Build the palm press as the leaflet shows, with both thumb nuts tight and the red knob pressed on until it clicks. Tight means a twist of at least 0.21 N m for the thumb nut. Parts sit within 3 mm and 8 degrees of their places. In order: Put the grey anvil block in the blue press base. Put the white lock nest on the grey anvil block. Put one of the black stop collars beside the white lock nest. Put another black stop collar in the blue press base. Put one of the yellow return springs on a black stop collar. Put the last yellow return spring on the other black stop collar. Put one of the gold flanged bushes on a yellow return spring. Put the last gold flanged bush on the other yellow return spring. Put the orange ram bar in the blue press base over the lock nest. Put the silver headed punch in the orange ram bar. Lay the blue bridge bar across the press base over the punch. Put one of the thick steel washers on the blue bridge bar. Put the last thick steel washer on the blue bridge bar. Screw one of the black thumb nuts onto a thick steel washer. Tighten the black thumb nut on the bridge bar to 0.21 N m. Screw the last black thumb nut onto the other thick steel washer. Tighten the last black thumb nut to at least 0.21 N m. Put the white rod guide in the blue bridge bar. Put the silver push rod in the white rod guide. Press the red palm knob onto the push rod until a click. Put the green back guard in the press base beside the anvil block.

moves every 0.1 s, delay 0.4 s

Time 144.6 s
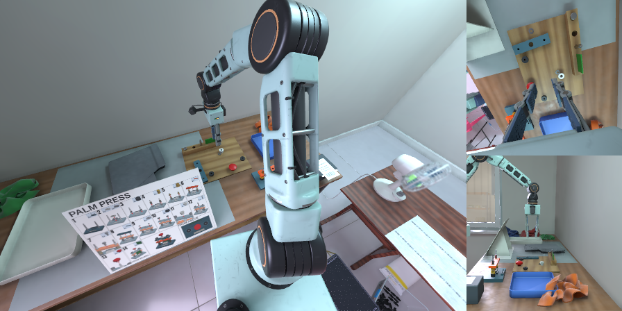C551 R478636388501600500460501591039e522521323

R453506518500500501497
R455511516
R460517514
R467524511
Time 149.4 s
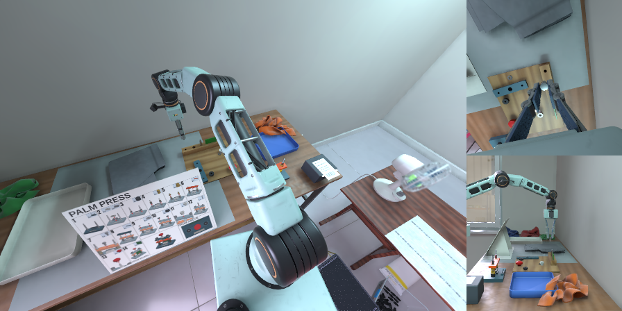C551 R434643403500600501460499591018e492552337

R545496485
R545497484
R545496484
R544496484
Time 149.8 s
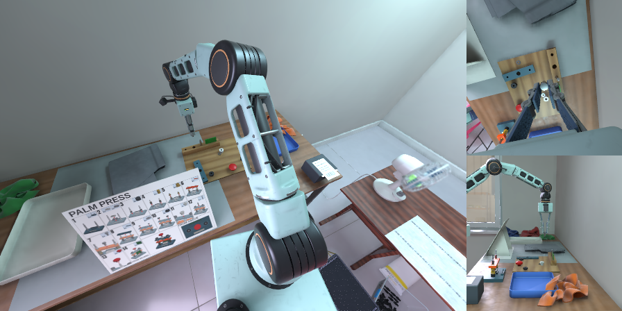C551 R449633398500600501460499591018e505535332

R544497484
R544498483
R545497482
R546497483
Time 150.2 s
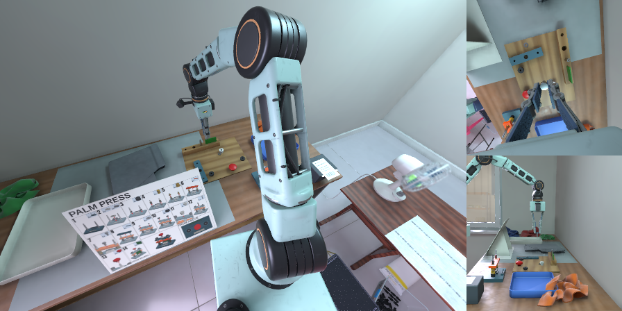C551 R469631392500600501460499591018e517523325

R545497485
R544498485
R545498485
R545498484
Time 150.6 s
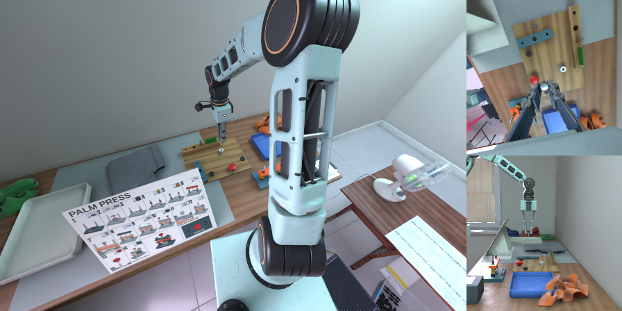C551 R491630384500600501460499591018e527515316

R543497485
R544498485
R544499485
R546499483
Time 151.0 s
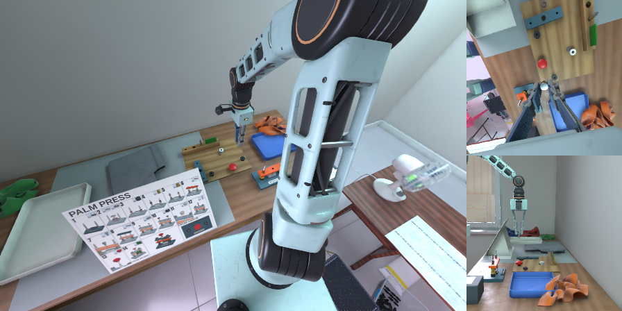C551 R511629378500600501460499591018e534510306

R546498483
R545500484
R542507486
R531520490
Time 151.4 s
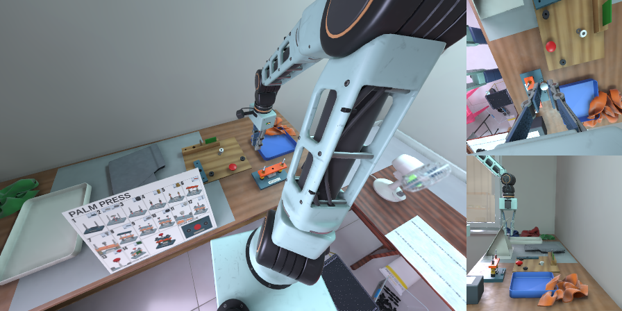C551 R530628371500600501460499591018e539506298

R519531495
R508534499
R502531500
R499525500
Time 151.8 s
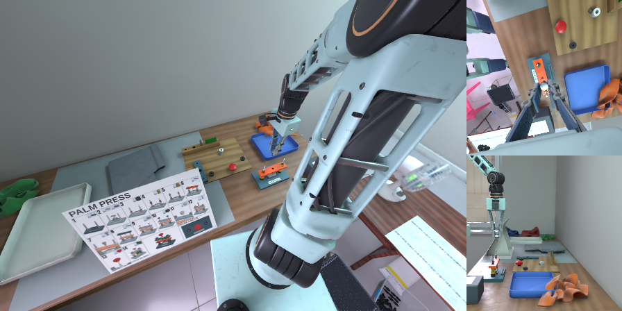C551 R549630365500600500460499592018e543505293

R499520501
R499515501
R500511500
R500507500
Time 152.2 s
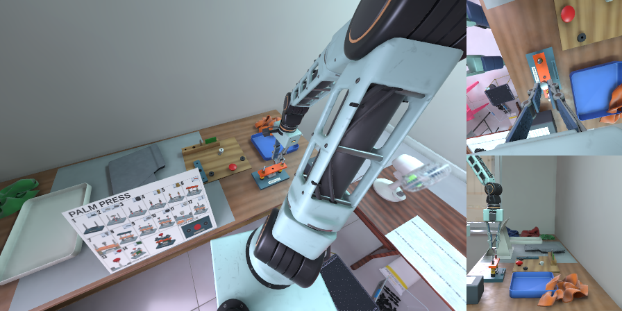C551 R552644364500600500460500591018e548509301

R500503500
R500501500
hold
hold
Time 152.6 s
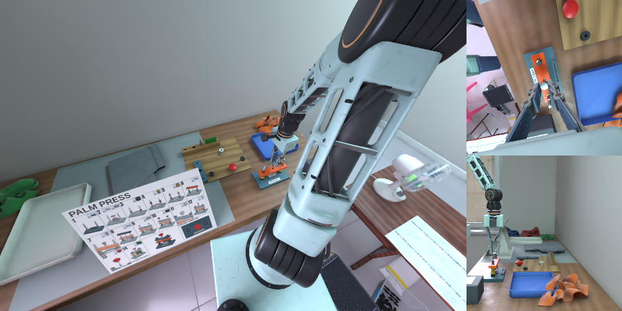C551 R552650364500600500460500591018e549511306

R500501500
R500503500
R500504500
R500504500
R500503500
R500502500
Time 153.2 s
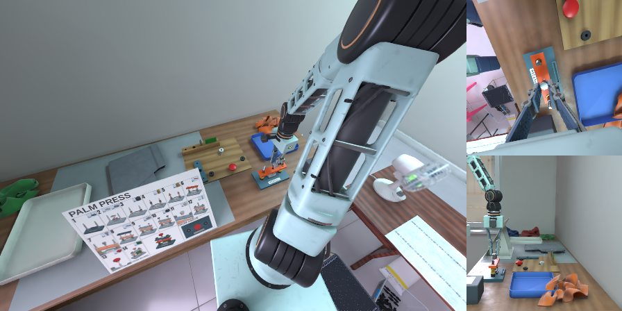C551 R552651364500600500460500591018e550512306

R500501500
R500501500
R500501500
R500501500
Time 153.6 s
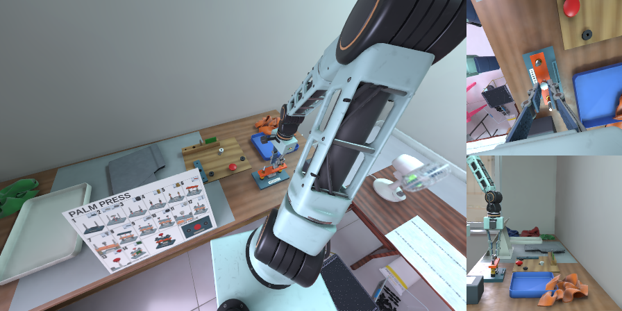C551 R552653364500600500460500591018e550512308

R500501500
R500501500
R500501500
R500501499
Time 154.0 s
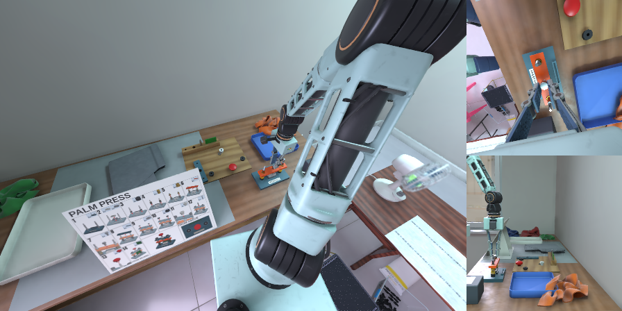C551 R552653364500600500460500591018e550513308

R500502499
hold
R500501501
R500502500
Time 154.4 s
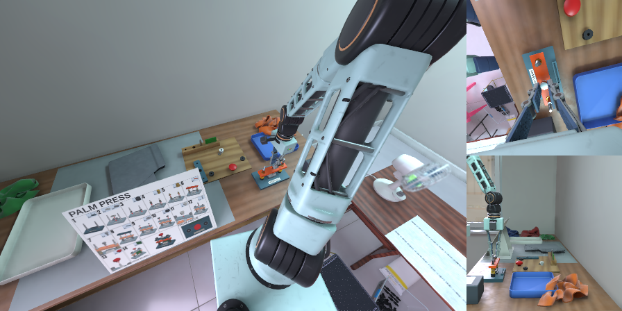C551 R552654364500600500460500591018e550513308

R500502500
R500501500
R500501500
hold
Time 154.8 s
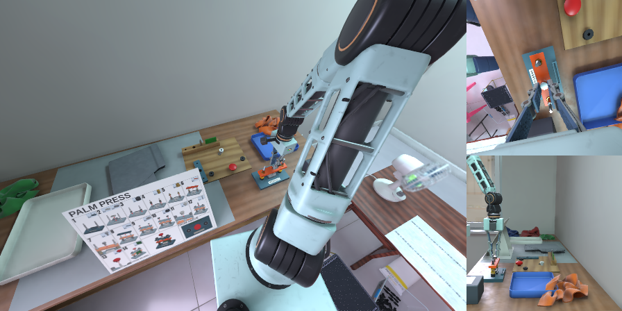C551 R552654364500600500460500591018e550513309

R501502500
hold
R500501500
R500501500
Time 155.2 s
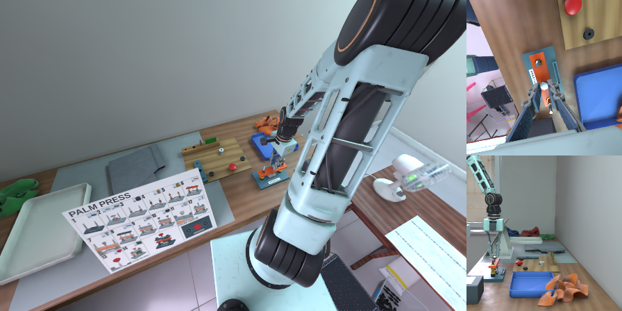C551 R552655364500600500460500591018e551513309

R500502500
hold
R500502500
R500503500
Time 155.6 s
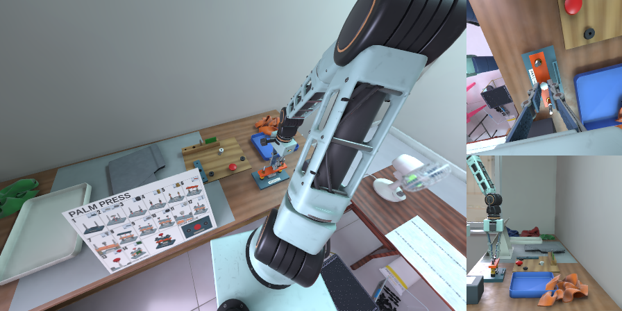C551 R552656364500600500460500591018e551514310

R500504500
R500504500
R500504500
hold
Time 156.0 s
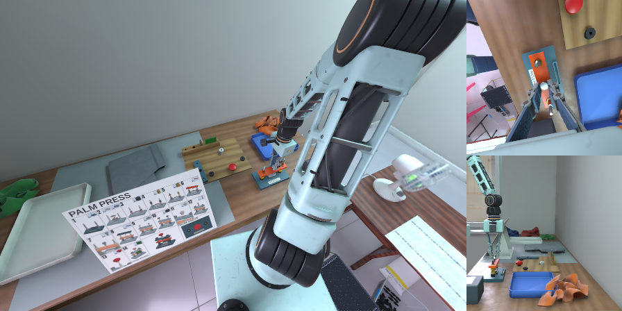C551 R552656364500600500460500591018e551514310

R500502500
hold
R500501500
R500501500
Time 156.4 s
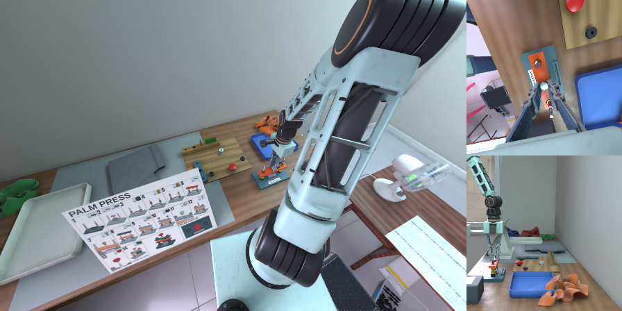C551 R552658364500600500460500592018e551515312

R500502500
R500500500
hold
hold
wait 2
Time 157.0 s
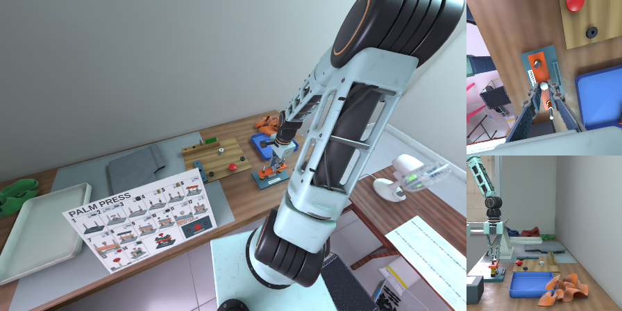C551 R552659364500600500460500591018e551515312

hold
R500500500500500500514
hold
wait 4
R500497500
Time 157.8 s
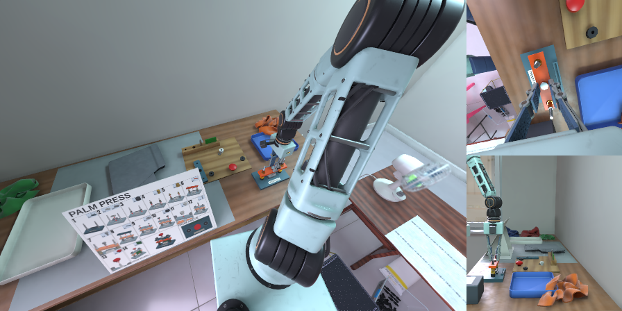C551 R552659364500600500460500591030e551515312

R500492500
R500485500
R500479501
R499470501
R498464500
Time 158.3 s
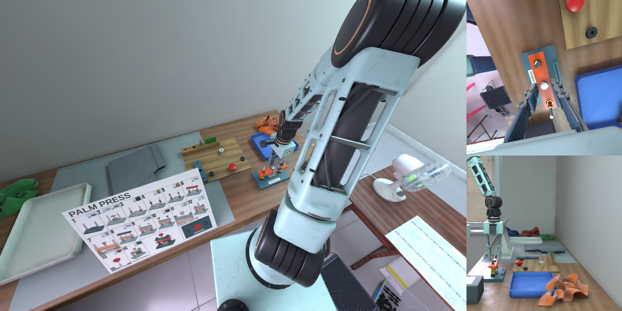C551 R552658364500600500460500591032e551515312

R494462500
R487467501
R475477503499504500500
R465488503499509500500
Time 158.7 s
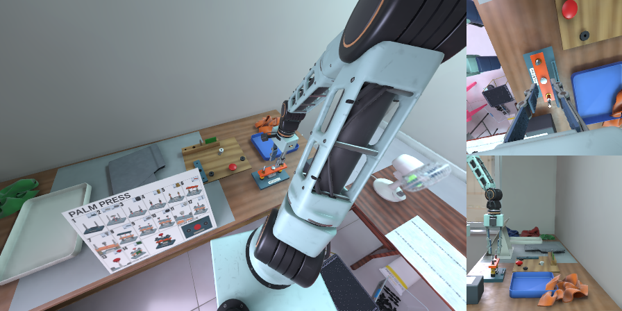C551 R552647364500600501460500591032e549511305

R461498502500511500500
R461503502500512500504
R461505502500514501500
R462505503500515501503
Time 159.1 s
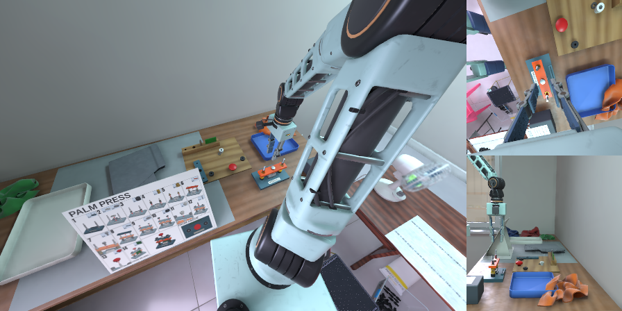C551 R544634365500600500464500593032e544506296

R462505504500516500500
R461506505500516500500
R461506505500517501500
R462506503500518501500
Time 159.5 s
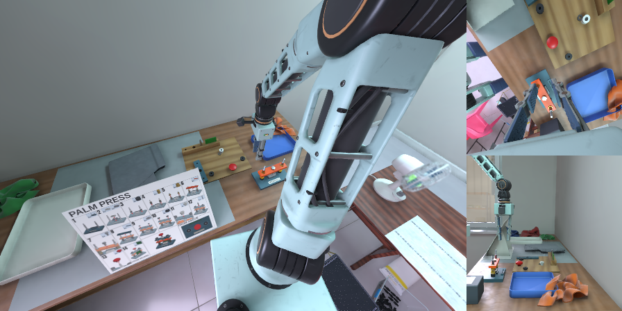C551 R528636366501600500483500598036e538506298

R461505502500518501506
R461505502500518500504
R461505502500518500500
R460505503500518501500
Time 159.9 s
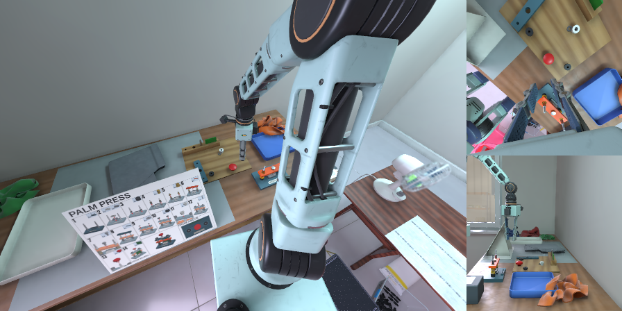C551 R511638367501600500508500600035e532508303

R459504503501518501500
R461504503501518500503
R462505502500518500500
R462507502500518501503
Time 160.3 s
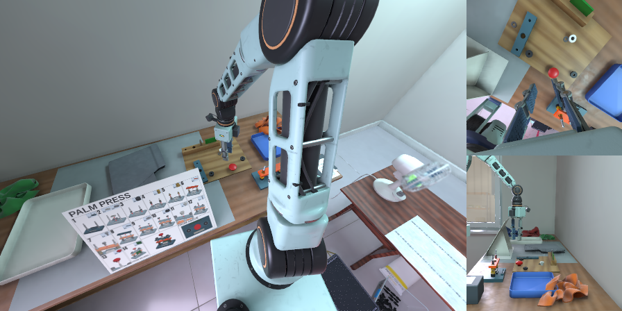C551 R497640368501600499531500595039e525510307

R463511503500517501500
R464515503501516501500
R468522503501516500500
R474527503500515500500
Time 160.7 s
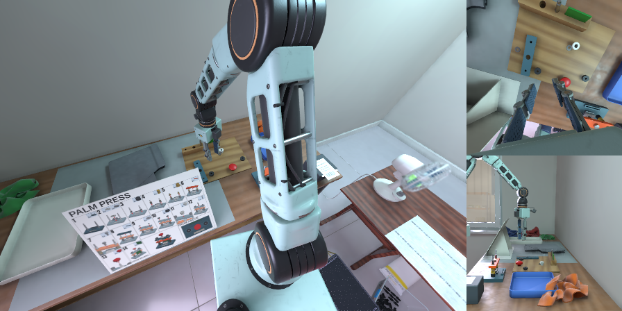C551 R478642368501600499559500581043e515514311

R482531503500514501500
R489531501501513501500
R495528499501512500500
R498525499501510500500
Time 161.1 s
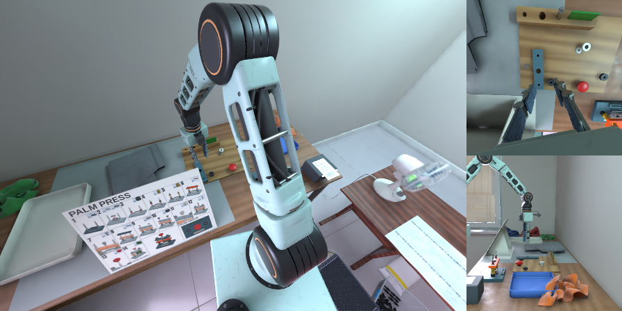C551 R465649369501600500575500566043e504520316

R500521500500505501500
R501518500500502501500
R500513501
R500510500
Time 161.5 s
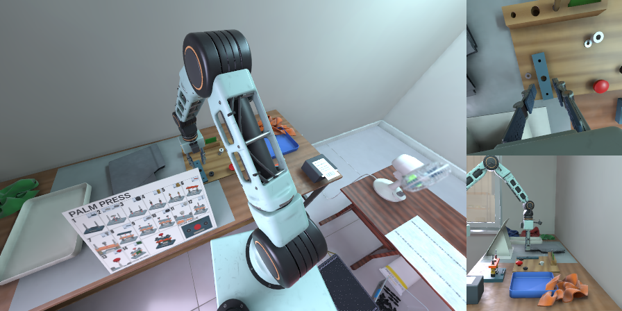C551 R460662369501600499587500549043e496528321

R499506501
R499503500
hold
hold
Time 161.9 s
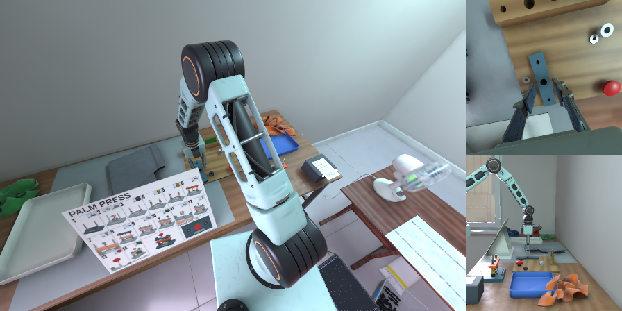C551 R460671369500600499589500545043e494532324

hold
R500505500
R500510500
R500513501
R499512501
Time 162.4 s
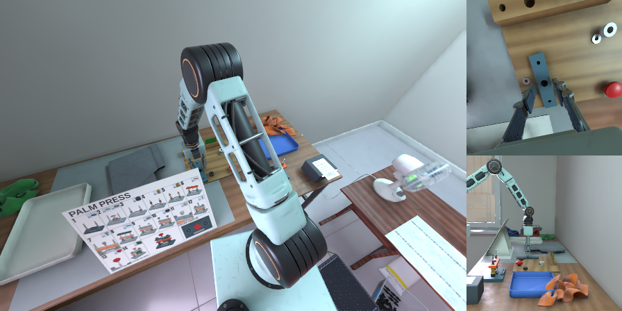C551 R459672369500600500589500545043e493533325

R500509500
R500505499
hold
hold
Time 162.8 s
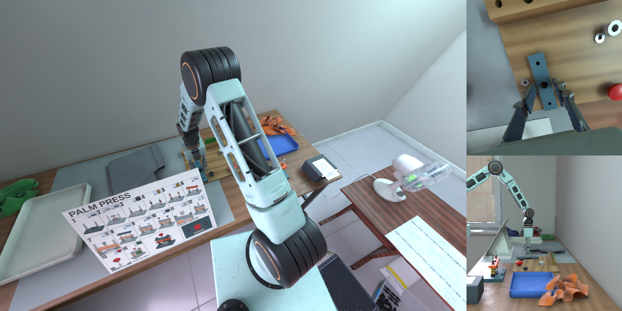C551 R459675369500600499589500545043e492536326

hold
R500500500500500500460
R500500500500500500460
R500500500500500500460
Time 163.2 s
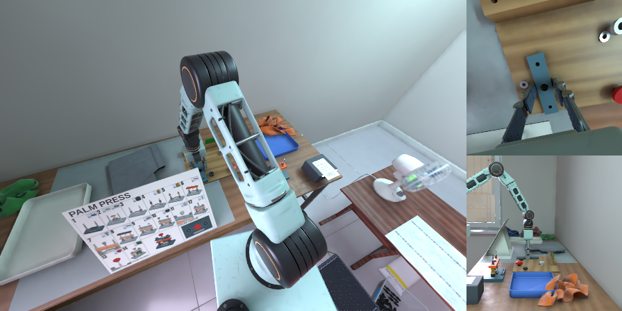C551 R459678369500600500589500545043e491537327

R500500500500500500464
hold
hold
hold
hold
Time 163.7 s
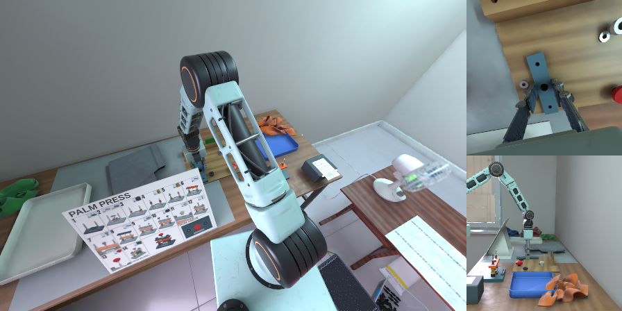C551 R459678369500600500589500545036e491537327

R500497500
R500493501
R500486501
R500480500
R501473500
R501467500
R503465500
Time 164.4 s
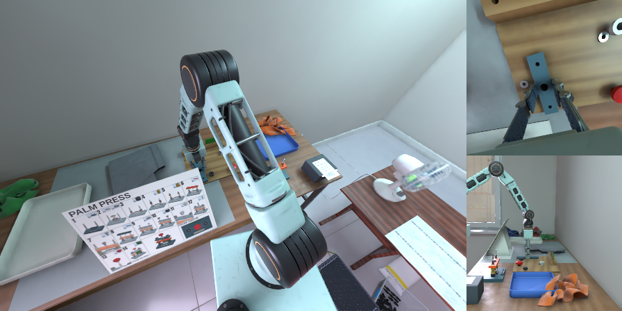C551 R459677369500600500589500545036e492537326

R506467500
R510469499500497500500
R514470498500494500500
R518473498500491500500
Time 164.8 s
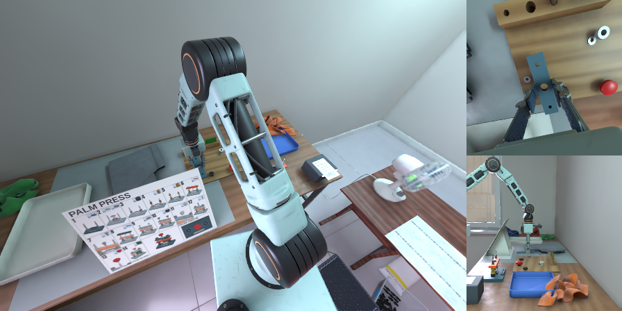C551 R459666369500600500589500545036e495530322

R522477498499489499500
R526481498499487499500
R530485497499486500500
R532489497500485500500
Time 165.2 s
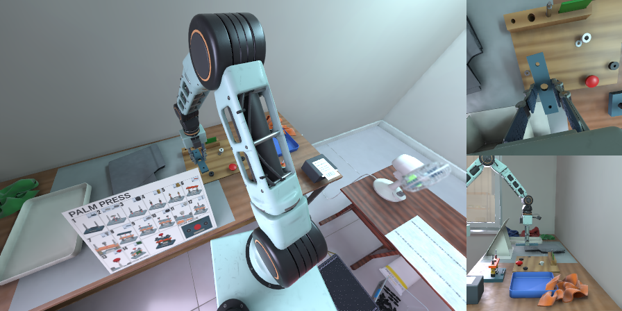C551 R464652369499600500587500549036e501521316

R532492498500484500500
R532494498500483499500
R532495497500483499500
R533495496500483500500
